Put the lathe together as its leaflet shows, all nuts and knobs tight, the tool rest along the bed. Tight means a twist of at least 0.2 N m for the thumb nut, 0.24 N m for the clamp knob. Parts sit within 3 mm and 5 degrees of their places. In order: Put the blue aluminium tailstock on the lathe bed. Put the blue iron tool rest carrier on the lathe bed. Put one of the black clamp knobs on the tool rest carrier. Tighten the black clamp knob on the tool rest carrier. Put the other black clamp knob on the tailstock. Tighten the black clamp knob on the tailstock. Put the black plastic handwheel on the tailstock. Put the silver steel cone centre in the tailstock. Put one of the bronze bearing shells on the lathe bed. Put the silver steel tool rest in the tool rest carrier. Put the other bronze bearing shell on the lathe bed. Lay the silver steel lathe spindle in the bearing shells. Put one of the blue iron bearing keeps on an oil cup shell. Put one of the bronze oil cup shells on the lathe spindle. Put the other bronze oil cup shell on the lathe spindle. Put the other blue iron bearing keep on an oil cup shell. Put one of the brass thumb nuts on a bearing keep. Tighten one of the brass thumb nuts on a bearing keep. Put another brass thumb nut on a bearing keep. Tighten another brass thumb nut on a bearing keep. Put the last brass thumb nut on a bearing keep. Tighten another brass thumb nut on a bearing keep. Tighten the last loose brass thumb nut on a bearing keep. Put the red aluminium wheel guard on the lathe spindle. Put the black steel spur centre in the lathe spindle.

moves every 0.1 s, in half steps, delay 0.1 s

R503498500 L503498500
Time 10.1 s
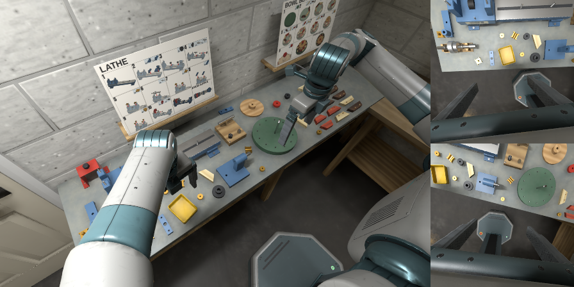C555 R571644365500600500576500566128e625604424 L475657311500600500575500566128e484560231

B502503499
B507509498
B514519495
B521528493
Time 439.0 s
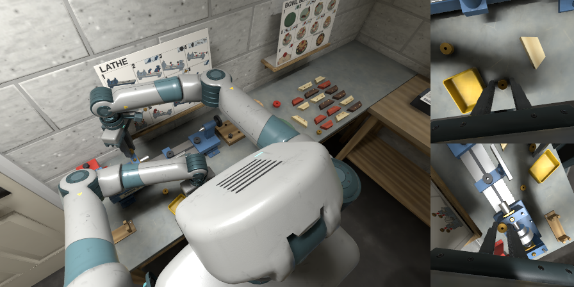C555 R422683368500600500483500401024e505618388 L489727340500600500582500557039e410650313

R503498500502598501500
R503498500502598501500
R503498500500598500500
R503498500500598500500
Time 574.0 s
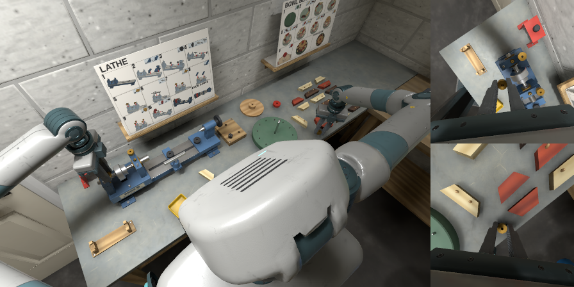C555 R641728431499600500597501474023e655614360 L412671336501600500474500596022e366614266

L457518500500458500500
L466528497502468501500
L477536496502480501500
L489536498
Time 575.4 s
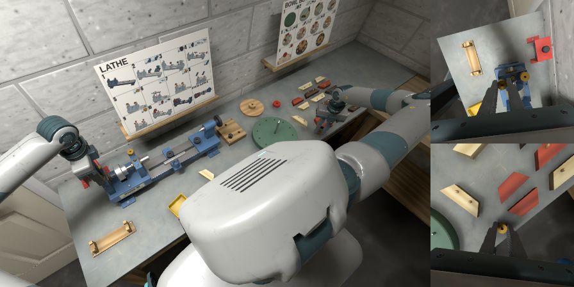C555 R641728431499600500597501474023e655614360 L405679336501600500450501587022e365617261

L500508497
L498506499
L498506499
L500508497
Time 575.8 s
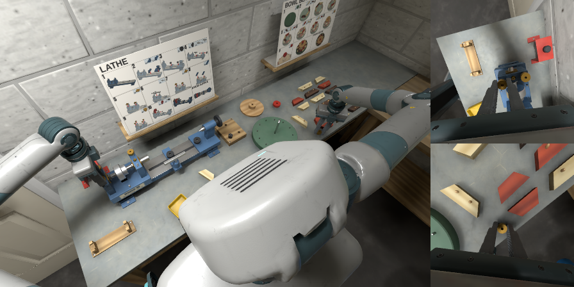C555 R641728431499600500597501474023e655614360 L405680336501600499450501587022e365618261

L500508497
L498508496
L500506497
L500506497
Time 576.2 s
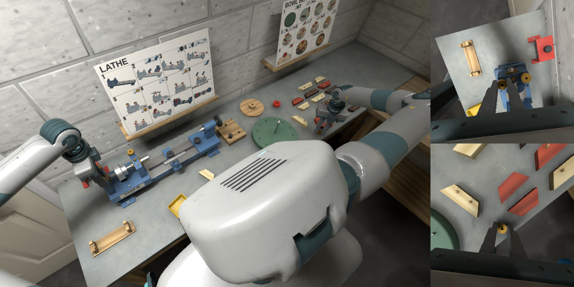C555 R641728431499600500597501474023e655614360 L405682336501600499450501587022e365619261

L500504497
hold
hold
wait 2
L500500497500546500500
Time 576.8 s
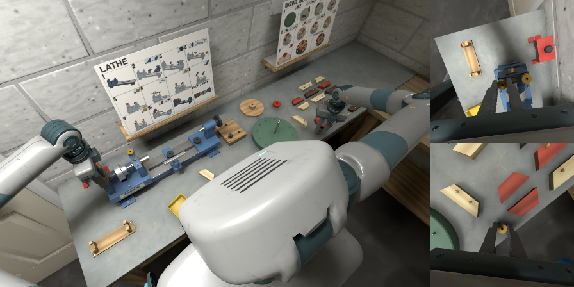C555 R641728431499600500597501474023e655614360 L405683336500600499450501587022e365619261

L500500497500590500500
L500500497501626498500e502494504
L500500497501638498500
L500500497501642498500
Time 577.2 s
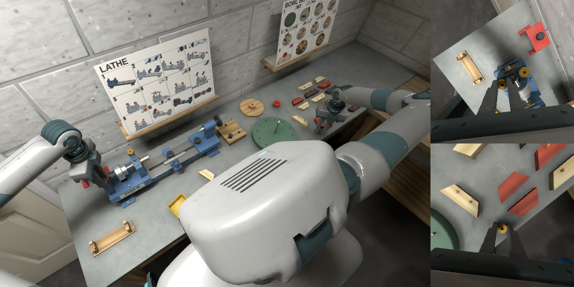C555 R641728431499600500597501474023e655614360 L405683336500600499486501599022e365619261

L500500497501642498500
L500500497501642498500e500496503
L500500497501642498500
L500500497501642498500
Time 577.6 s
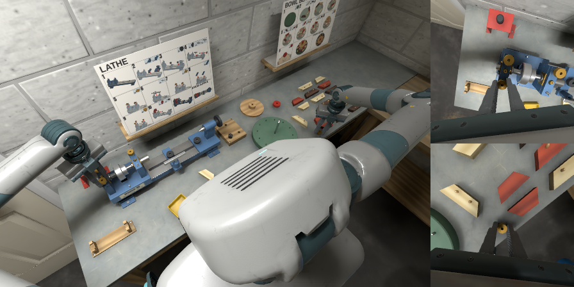C555 R641728431499600500597501474023e655613361 L405683336500600499562500579022e365618261

L500500497501642498500
L500500497501642498500e502494504
L500500497501642498500
L500500497501642498500
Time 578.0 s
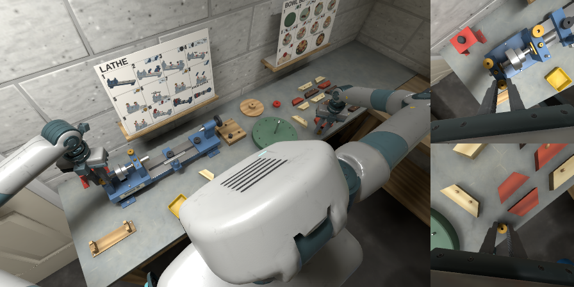C555 R641728431499600500597501474023e655614360 L405683336500600499600500509022e365618261

L500500497501642498500
L500500497501642498500
L500500497501644498500e500492503
L500498497501644498500
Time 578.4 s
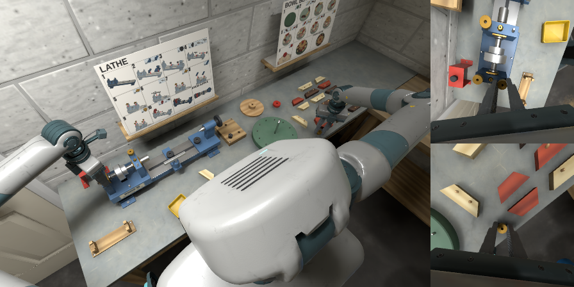C555 R641728431499600500597501474023e655613361 L405683336500600500576500435022e365617261

L500498497501642498500
L500498497500642500500
L498498496500642500500
L500498497501642498500
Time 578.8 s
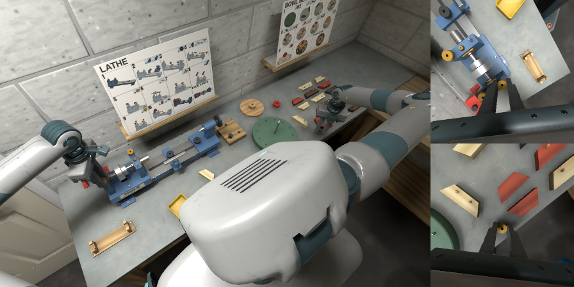C555 R641728431499600500597501474023e655614360 L405683336500600500504500400022e365616261

L500498497501642498500e502494504
L498498496501642498500
L498498496501642498500
L500498497501642498500
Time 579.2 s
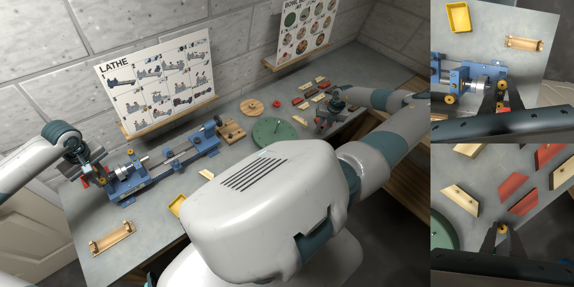C555 R641728431499600500597501474023e655613360 L405683336500600500431500428022e365616261

L500498497501636498500
L500498497501598498500
hold
hold
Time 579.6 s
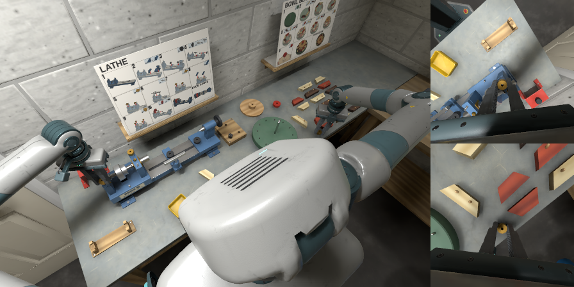C555 R641728431499600500597501474023e655613361 L405683336500600500400500495022e365616261

L500498497500506497500
hold
hold
hold
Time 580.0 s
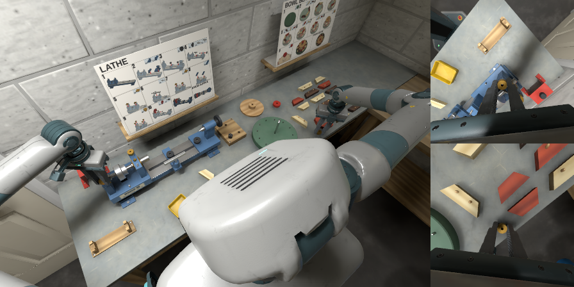C555 R641728431499600500597501474023e655613361 L405683336500600500400500504022e365616261

L500498497500500500515
L500498497500500500513
hold
hold
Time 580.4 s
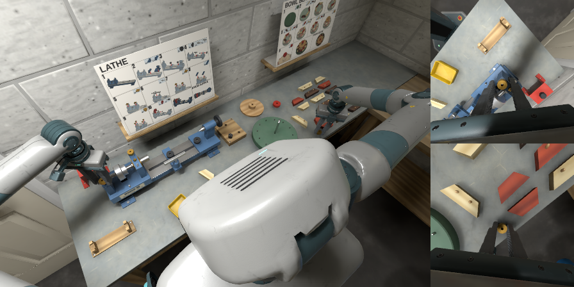C555 R641728431499600500597501474023e655613361 L405683336500600500400500504035e365616261

L500498497500476500500e500494503
L500500497500434500500
L500498497500394500500
L500500497500372500500
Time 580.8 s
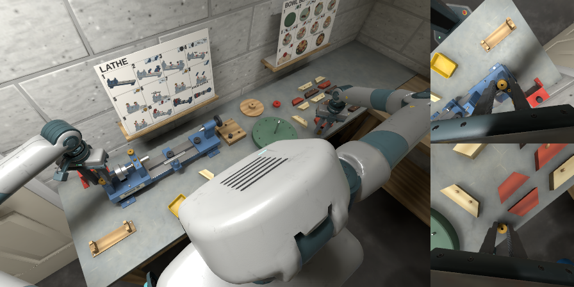C555 R641728431499600500597501474023e655613361 L405683336500600500401500484035e365615261

L498498496500364500500e502500504
L498498496499362502500
L500498497499362502500
L500500497500362500500
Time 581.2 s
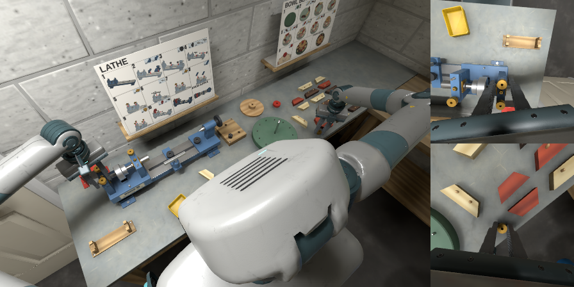C555 R641728431499600500597501474023e655613361 L404683336500600500440500420035e365615261

L500500497500362500500
L498498499500362500500e502500504
L500498497499362502500
L500498497499362502500
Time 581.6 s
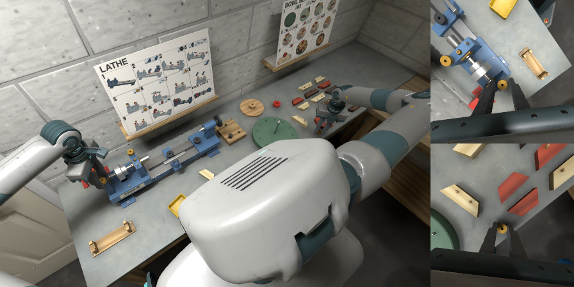C555 R641728431499600500597501474023e655613361 L405683336501600500514500401035e365617261

L500498497499362502500
L500498497500362500500e500500503
L500498497500362500500
L501500496500362500500
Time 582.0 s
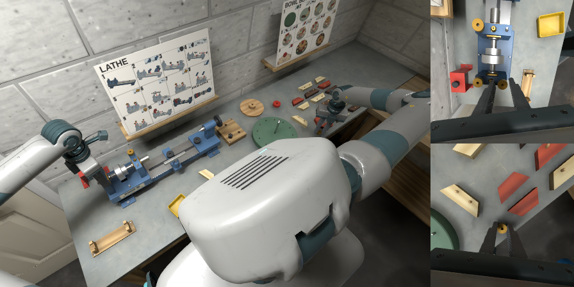C555 R641728431499600500597500474023e655613361 L405683336500600499580499440035e365617261

L500498497500360500500
L500498497500360500500
L500498497500362500500
L500498497500362500500e502502504
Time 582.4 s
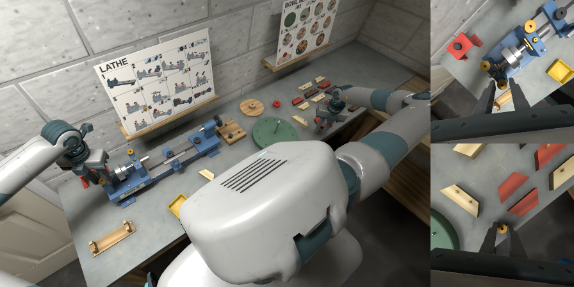C555 R641728431499600500597501474023e655614360 L405683336500600500599500515035e365617261

L500500497500362500500
L500500497500362500500
L500500497500362500500
L500500497500362500500e502502504
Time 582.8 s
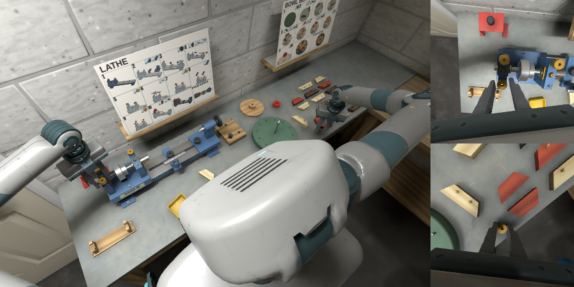C555 R641728431499600500597501474023e655614360 L405683336500600500559500581035e365618261

L500500497500362500500
L500498494500360500500
L501500496500376500500
L500500494500404500500
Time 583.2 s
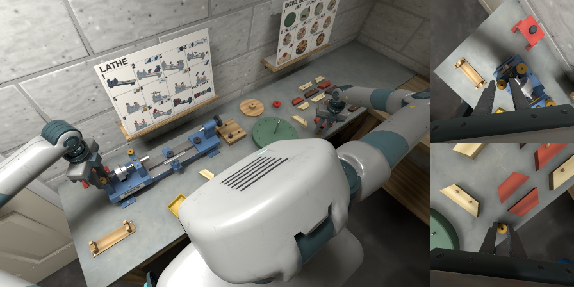C555 R641728431499600500597501474023e655613361 L405683336500600500484500599035e365619261

L500500497500438500500
L500500497500468500500
hold
hold
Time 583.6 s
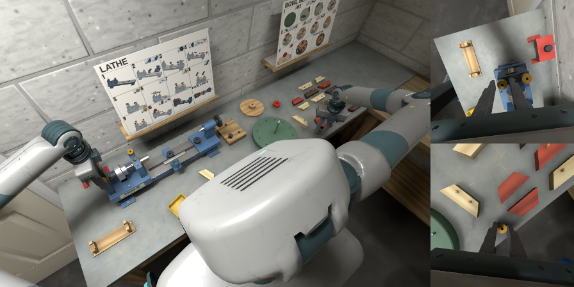C555 R641728431499600500597501474023e655613361 L405683336500600500451500587035e365620261

L500498497500500500465
hold
hold
hold
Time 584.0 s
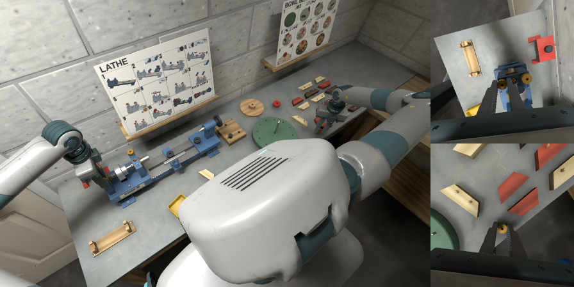C555 R641728431499600500597501474023e655613361 L405683336500600500450501587023e365620261

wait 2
L500498497500544500500e500492503
L500498497500590500500
L500498497501626498500
L498498496501638498500
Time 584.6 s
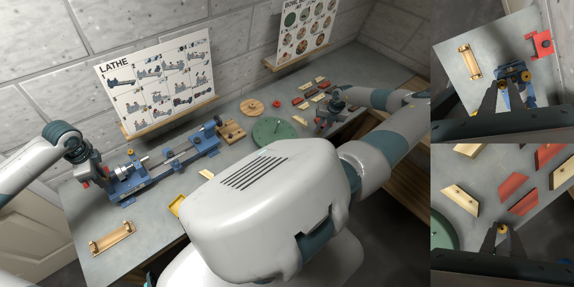C555 R641728431499600500597501474023e655613361 L405683336500600500468501595023e365619261

L500498497501642498500
L500498497500642500500e499492502
L498498499500642500500
L498498499501642498500
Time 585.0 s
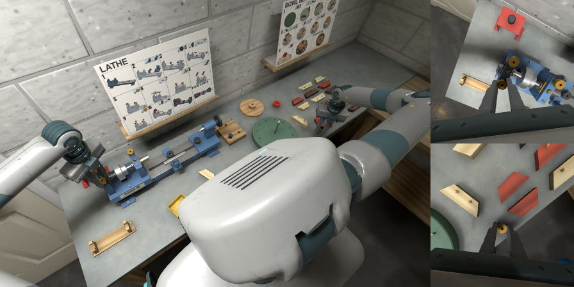C555 R641728431499600500597501474023e655613361 L405683336500600499545500589023e365619261

L498496499501642498500
L498496499501642498500
L498496499501642498500e500492503
L498496499501642498500
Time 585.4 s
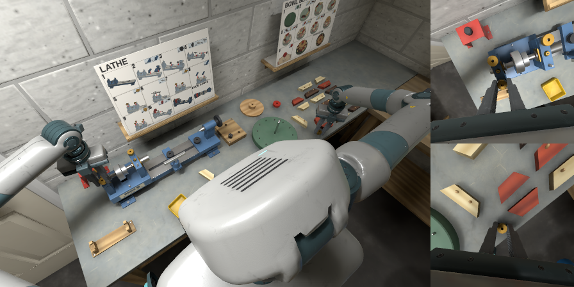C555 R641728431499600500597501474023e655613361 L405683336501600499596500529023e365618261

L500496497503642500500
L500496497503642500500
L500496497503644500500
L500496497501644498500e500492503
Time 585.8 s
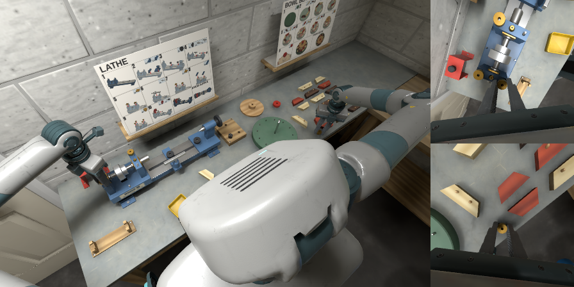C555 R641728431499600500597501474023e655613361 L405683336500600499587499451023e365617261

L500496497500644500500
L500496497500642500500
L501496496501642498500
L501496496501642498500
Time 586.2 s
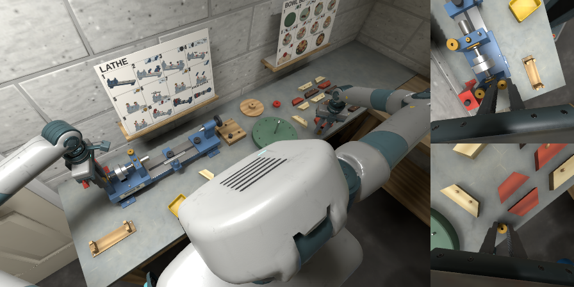C555 R641728431499600500597501474023e655614360 L405683336500600499524499403023e365616261

L501496496501642498500e502494504
L500496497501642498500
L501496498501642498500
L501496498501642498500
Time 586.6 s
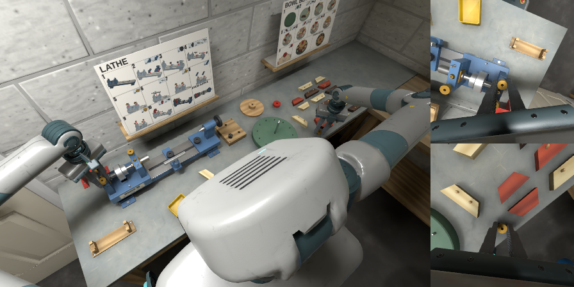C555 R641728431499600500597501474023e655613361 L405683336500600499447499416023e365616261

L500496497501642498500e500494503
L500496497501636498500
L500496497501598498500
L500496497501554498500
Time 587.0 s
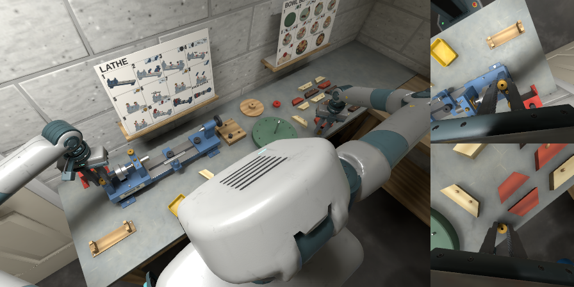C555 R641728431499600500597501474023e655613361 L405683336500600499402500480023e365615261

hold
hold
hold
L500496497500500500500
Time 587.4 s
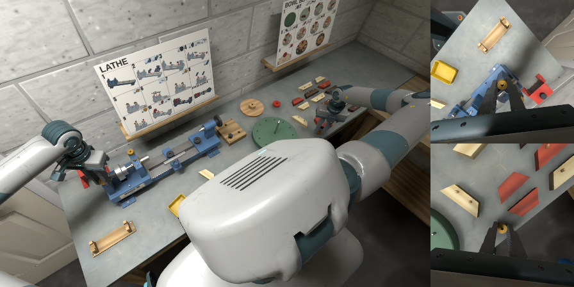C555 R641728431499600500597501474023e655613361 L405683336500600500400500503023e365615261

L500496497500500500514
L500496497500500500511
hold
hold
L498500496500476500500
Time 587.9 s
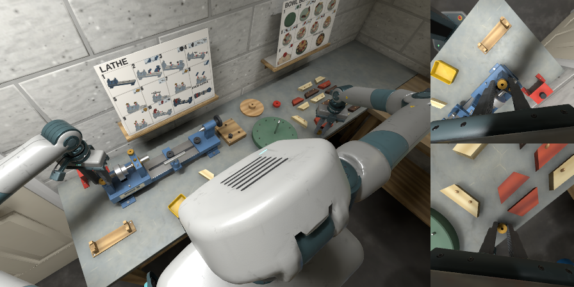C555 R641728431499600500597501474023e655613361 L405683336500600500400500503034e365615261

L500500494500434500500
L498500496500396500500
L500500497500372500500e502502504
L500498497500364500500
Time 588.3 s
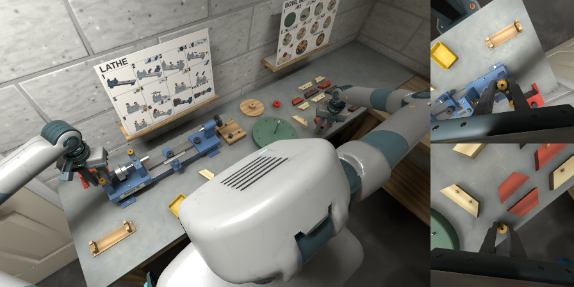C555 R641728431499600500597501474023e655613361 L405683336500600500406500467034e365616261

L500498497499362502500
L500498497499362502500
L500498497499362502500e500500503
L500498497500362500500
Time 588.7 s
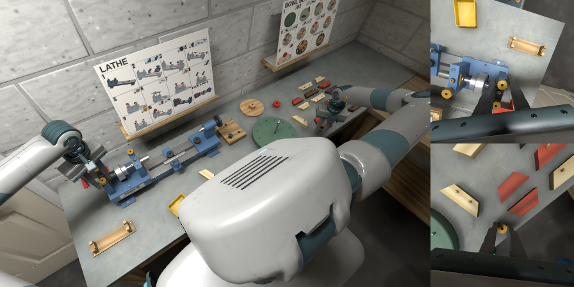C555 R641728431499600500597501474023e655613361 L405683336500600499457500410034e365616261

L500498497500362500500
L500498497500362500500
L500498497499362502500e500502503
L500500497499362502500
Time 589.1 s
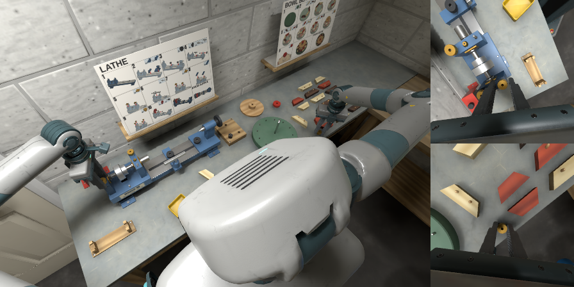C555 R641728431499600500597501474023e655613361 L405683336501600500534500406034e365616261

L500500497499362502500
L500500497500362500500
L501498496500360500500e500500503
L501498496500360500500
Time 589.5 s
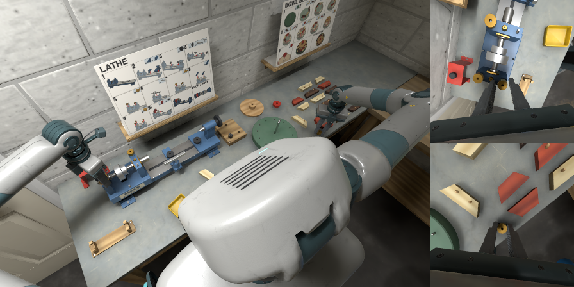C555 R641728431499600500597501474023e655613361 L405683336500600500590500457034e365617261

L500498497500362500500
L500498497500362500500
L500498497500362500500
L498500496500362500500e502500504
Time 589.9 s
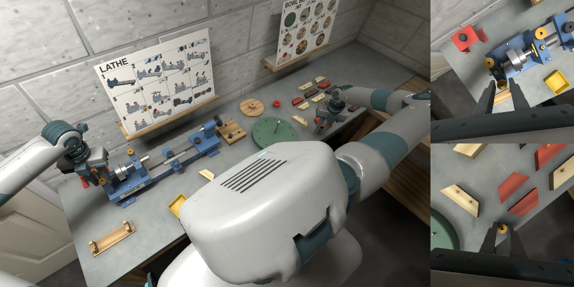C555 R641728431499600500597501474023e655614360 L405683336500600500594500534034e365617261

L500498497500362500500
L500498497500362500500
L500498497500360500500
L500498497500360500500
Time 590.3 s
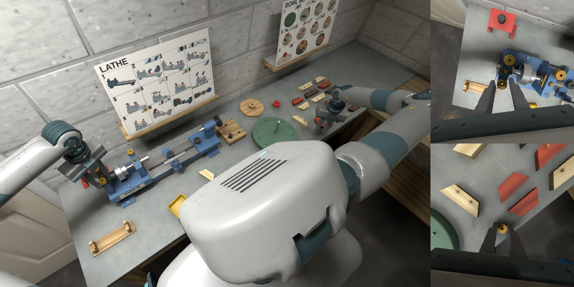C555 R641728431499600500597501474023e655614360 L405683336500600500542500591034e365618261

L500498497500362500500
L500500497500378500500e502502504
L500502497500404500500
L500500497500438500500
